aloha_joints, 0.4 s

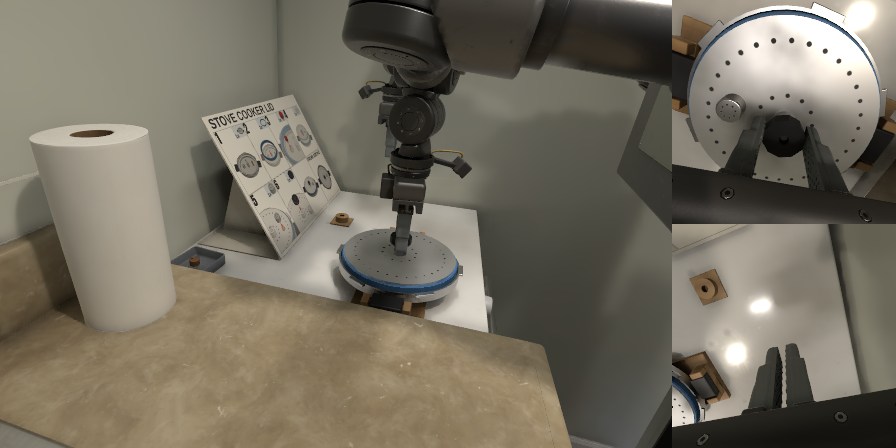R joints 120 -23 136 92 55 27 -156, 579 -257 161, 0 0 -100, 0 -100 0, 6. L joints 98 7 -104 103 -75 5 19, 469 49 88, 1 0 -100, -24 97 -1, 38. Torso joints 747. Base. Camera 360 645 391, 33 -84 -43, -92 -38 4
[1.717, 0.126, -1.818, 1.800, -1.312, 0.084, 0.336, 0.34, 2.098, -0.401, 2.381, 1.606, 0.968, 0.463, -2.719, 0.05, 0.747, 0.000, 0.000, 0.000]

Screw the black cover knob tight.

[1.720, 0.126, -1.820, 1.799, -1.309, 0.088, 0.292, 0.28, 2.098, -0.401, 2.381, 1.606, 0.968, 0.463, -2.719, 0.07, 0.747, 0.000, 0.000, 0.000]
